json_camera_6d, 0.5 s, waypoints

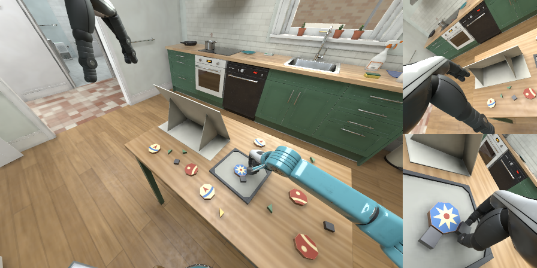R 221 153 593, 0 74 67, 2 -67 74, 10, tips 15 29 124, 16 63 125, 7 45 63. L -169 -135 260, 0 74 67, -19 66 -73, 96, tips 15 12 123, 21 -106 124, 4 -106 125. Base. Camera 541, 0 -75 -67
{"right": {"position": [0.221, 0.153, 0.593], "rotation": [-1.000, -0.010, 0.013, 0.017, -0.668, 0.744], "gripper": 0.010, "thumb": [0.015, 0.029, 0.124], "index": [0.016, 0.063, 0.125], "middle": [0.007, 0.045, 0.063]}, "left": {"position": [-0.169, -0.135, 0.260], "rotation": [0.982, 0.126, -0.139, -0.188, 0.655, -0.732], "gripper": 0.096, "thumb": [0.015, 0.012, 0.123], "index": [0.021, -0.106, 0.124], "middle": [0.004, -0.106, 0.125]}, "base": [0.000, 0.000, 0.000]}

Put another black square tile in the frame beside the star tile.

{"right": {"position": [0.221, 0.158, 0.598], "rotation": [-1.000, -0.010, 0.014, 0.017, -0.668, 0.744], "gripper": 0.000, "thumb": [0.015, 0.040, 0.122], "index": [0.017, 0.053, 0.122], "middle": [0.007, 0.045, 0.062]}, "left": {"position": [-0.169, -0.135, 0.260], "rotation": [0.982, 0.126, -0.139, -0.188, 0.656, -0.731], "gripper": 0.096, "thumb": [0.015, 0.012, 0.123], "index": [0.021, -0.106, 0.124], "middle": [0.004, -0.106, 0.125]}, "base": [0.000, 0.000, 0.000]}
